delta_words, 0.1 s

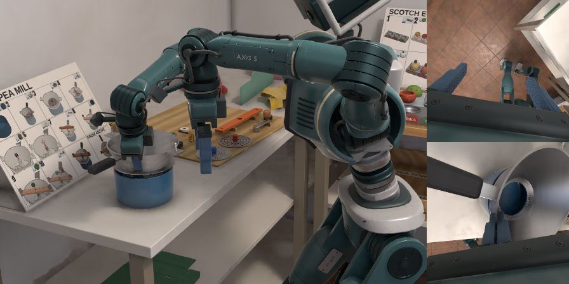R -198 672 1570, 1 90 43, 3 -43 90, 2. L -33 522 1255, 0 100 0, -10 0 100, 110. Base. Camera 1658, -1 37 93, 100 3 0

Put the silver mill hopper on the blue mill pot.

R right 1 down 6 away 1 tipaway 0 close 2 L right 0
